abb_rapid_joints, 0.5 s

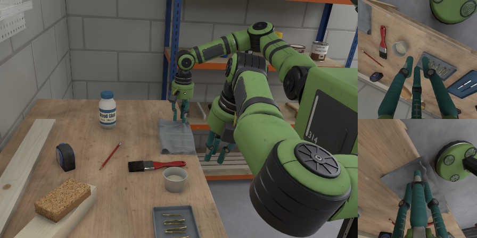R joints 2 105 -23 97 104 -68 89, 353 -532 34, -1 0 -100, -100 -3 1, 28. L joints 96 16 -77 116 -86 87 -29, 356 -58 163, 9 -24 -97, -76 62 -22, 22. Torso joints 713. Camera 558 530 538, -17 -89 -43, -99 15 7
T_ROB_R: MoveAbsJ [2.2,105.5,-23.4,96.7,104.1,-68.3,89.0], vmax, fine, tool0;
T_ROB_R: g_MoveTo 28.4;
T_ROB_L: MoveAbsJ [96.0,16.3,-77.2,116.4,-85.9,87.4,-28.8], vmax, fine, tool0;
T_ROB_L: g_MoveTo 21.6;
Set_torso [712.9];

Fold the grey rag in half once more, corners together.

T_ROB_R: MoveAbsJ [2.1,105.0,-24.7,97.6,103.1,-66.2,91.0], vmax, fine, tool0;
